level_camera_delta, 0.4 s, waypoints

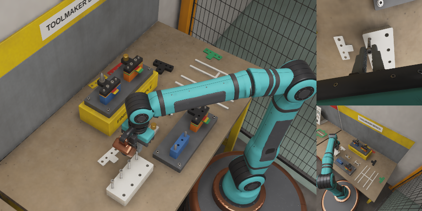R -1 1175 808, 0 100 0, 84 0 -55, 12. Camera 1292, 5 76 65, 100 -7 0

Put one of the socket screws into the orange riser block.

R500489501500500500488
